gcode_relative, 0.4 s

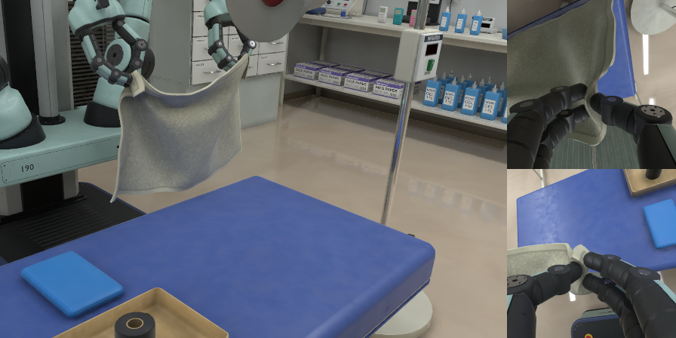R 477 -88 337, 51 13 -85, -23 -93 -28, 0, tips 0 -23 174, 15 -1 176, -15 -2 176. L 479 255 337, 51 -13 -85, 30 95 4, 0, tips 0 9 175, 15 -13 178, -15 -12 178. Camera 1395 -732 569, -60 71 -36, 74 66 7

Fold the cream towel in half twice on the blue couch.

G4 P0
